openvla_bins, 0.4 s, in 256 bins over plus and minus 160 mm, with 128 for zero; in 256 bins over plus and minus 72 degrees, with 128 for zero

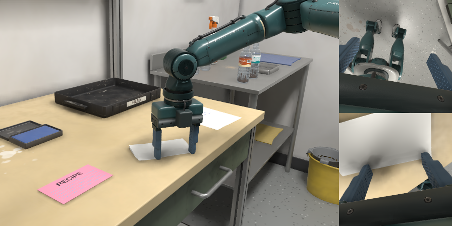R 13 90 776, -4 94 34, 91 -10 39, 80. L 108 -101 211, -4 94 34, -19 -34 92, 110. Camera 356, 4 -94 -33

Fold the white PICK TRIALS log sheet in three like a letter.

124 93 115 128 128 129 232 128 128 128 128 128 128 255
